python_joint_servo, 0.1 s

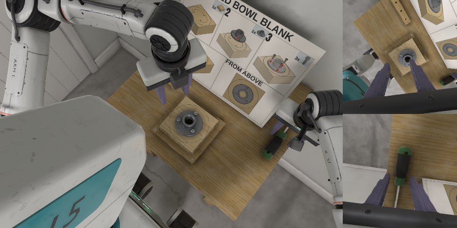R joints 94 32 -94 77 -86 89 -135, 550 -190 838, 0 0 -100, 0 100 0, 50. L joints 121 28 -88 99 120 -102 140, 386 94 1037, 0 2 -100, 91 -42 -1, 50. Torso joints 257. Base. Camera 196 -101 1641, 23 25 -94, 65 -76 -5
right.servo_j([1.641, 0.553, -1.636, 1.337, -1.503, 1.558, -2.362])
right.gripper.move(0.050)
left.servo_j([2.104, 0.480, -1.528, 1.727, 2.090, -1.788, 2.448])
left.gripper.move(0.050)
torso.move(0.257)
base.move(0.000, 0.000, 0.000)

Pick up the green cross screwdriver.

right.servo_j([1.634, 0.551, -1.639, 1.331, -1.508, 1.551, -2.366])
right.gripper.move(0.047)
left.servo_j([2.179, 0.483, -1.600, 1.705, 2.145, -1.753, 2.552])
left.gripper.move(0.053)
